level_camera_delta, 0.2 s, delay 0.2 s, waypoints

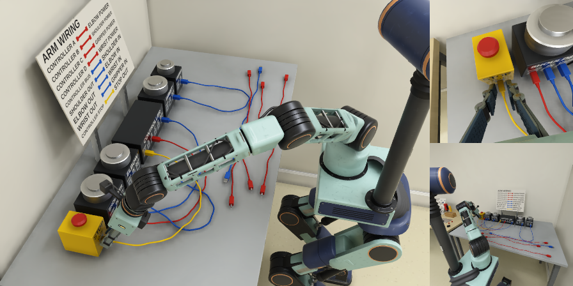R -285 998 700, -48 87 12, 23 -1 97, 25. Base. Camera 1055, 0 68 73, 100 0 0

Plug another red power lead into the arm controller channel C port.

R515485500500487500500 B500500500
